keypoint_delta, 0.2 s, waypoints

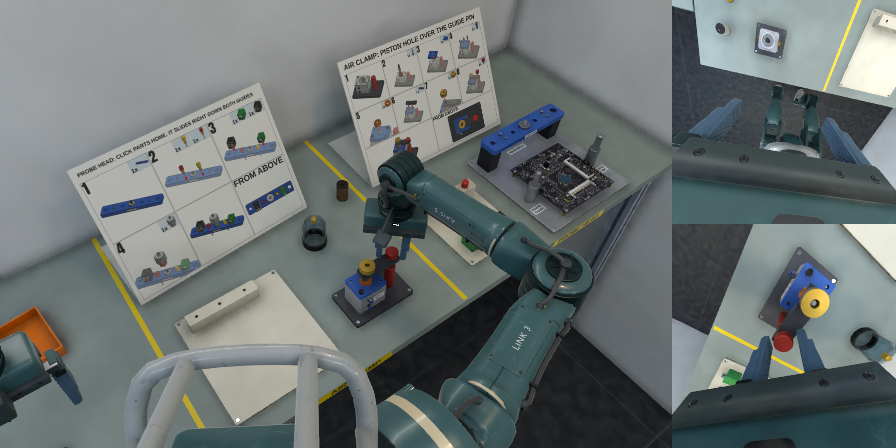R 107 892 702, 0 100 0, -99 0 14, 35. L -359 659 271, 0 100 0, 82 0 57, 110. Base. Camera 1860, 0 76 65, 100 0 0

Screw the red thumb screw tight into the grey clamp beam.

R501500500497500525503500473 L500500500
